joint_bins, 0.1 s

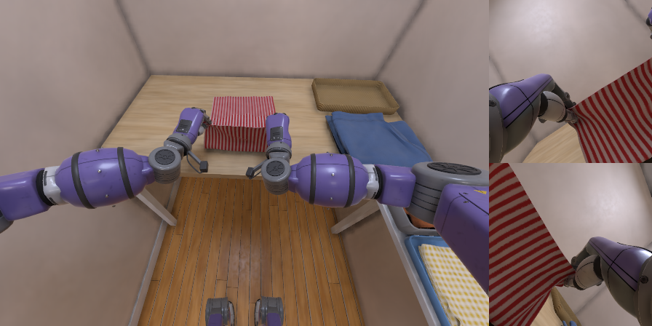R joints 80 34 -94 106 -37 -88 81, 584 -115 927, 75 -37 -55, 64 20 74, 0, tips 14 40 125, 25 47 125, 8 48 125, -10 43 56. L joints 79 50 -88 109 -38 -51 107, 596 125 927, 73 -16 -67, -65 14 -75, 0, tips 15 -41 126, 25 -50 125, 9 -52 127, -10 -43 56. Torso joints 441. Base. Head 0 54. Camera 155 0 1314, 58 0 -81, 0 -100 0

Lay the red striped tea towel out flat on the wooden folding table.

126 129 127 130 126 126 128 0 128 128 128 128 128 128 128 128 128 128 128 128 126 129 128 130 126 126 128 0 128 128 128 128 128 128 128 128 128 128 128 128 128 128 128 128 128 128
